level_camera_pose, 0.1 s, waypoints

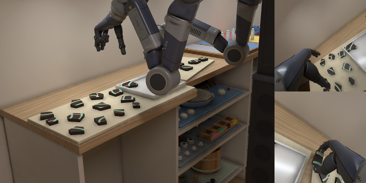R 62 442 1656, 0 100 0, -66 0 75, 54, tips 15 12 125, 24 81 125, 6 82 125, -10 41 58, -22 41 52. L -103 298 1292, 0 100 0, 74 0 -67, 96, tips 15 12 123, 23 -106 124, 6 -106 125, -10 -40 66, -21 -39 60. Base. Camera 532, -1 34 94, 100 4 0
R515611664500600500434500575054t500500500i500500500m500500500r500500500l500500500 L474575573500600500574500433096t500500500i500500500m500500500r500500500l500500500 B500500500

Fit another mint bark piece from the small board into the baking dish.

R510611654500600499437500577040t500508500i500496500m500496499l501499500 L474574573500600500574500433096r500500501l501500501
